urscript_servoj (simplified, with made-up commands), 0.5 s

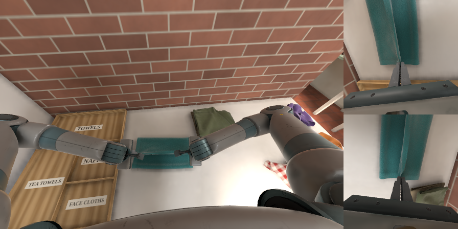R joints 59 36 -107 137 28 -94 23, 400 -146 883, 35 -3 -94, 93 -11 35, 3. L joints 70 41 -119 136 28 -78 14, 423 172 880, 35 -4 -94, -93 10 -35, 3. Torso joints 850. Base. Head -7 51. Camera 131 -8 1570, 63 -7 -78, -11 -99 0
right: servoj([1.0328, 0.6258, -1.8669, 2.3924, 0.4938, -1.6428, 0.3985])
right: rq_move(248)
left: servoj([1.2287, 0.7071, -2.0717, 2.3670, 0.4843, -1.3672, 0.2380])
left: rq_move(248)
set_torso([0.850])
set_base([0.000, 0.000, 0.0000])
set_head([-0.1137, 0.8838])

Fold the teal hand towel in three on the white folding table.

right: servoj([0.9377, 0.5997, -1.9367, 2.3188, 0.3428, -1.6172, 0.4245])
right: rq_move(250)
left: servoj([1.1163, 0.6904, -2.1229, 2.2991, 0.3158, -1.3482, 0.2817])
left: rq_move(254)
